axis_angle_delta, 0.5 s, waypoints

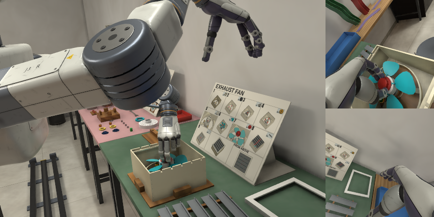R 622 -123 1261, 0 0 -100, 100 0 0, 96, tips 15 -12 123, 21 106 124, 4 106 125, -13 107 122, -28 104 102. L 485 122 899, 0 0 -100, 26 97 0, 24, tips 16 -28 124, 24 -66 126, 6 -68 126, -10 -42 56, -22 -41 51. Base. Camera 353 -762 1346, 14 95 -29, 98 -17 -8

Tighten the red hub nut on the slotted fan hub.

right position: 0.1 0.0 -0.1; rotation: 0.86 0.52 0.02 0.1; thumb: 0.0 0.0 0.0
left position: -0.2 0.0 -0.1; rotation: 0.00 0.00 -1.00 67.8; gripper: 1.0; thumb: 0.0 -1.3 -0.4; index: -0.1 0.8 -0.2; middle: 0.0 0.8 -0.3; ring: 0.0 0.0 0.0; little: 0.1 0.1 0.1
base: 0.0 0.0 0.0
